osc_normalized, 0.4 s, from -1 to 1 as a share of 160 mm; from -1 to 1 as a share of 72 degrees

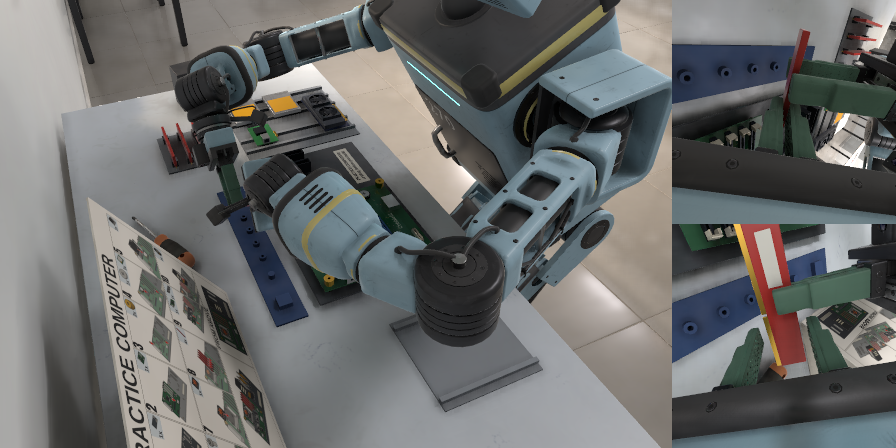R 524 -56 95, 0 70 -71, 0 71 70, 45. L 492 -40 95, 0 -73 -69, -7 -69 72, 5. Base. Camera 659 735 732, -29 -69 -66, -92 40 -2

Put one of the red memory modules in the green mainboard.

[0.003, -0.014, 0.018, 0.000, 0.000, 0.000, 0.20, 0.000, 0.000, 0.000, 0.000, 0.000, 0.000, 0.92, 0.000, 0.000, 0.000]
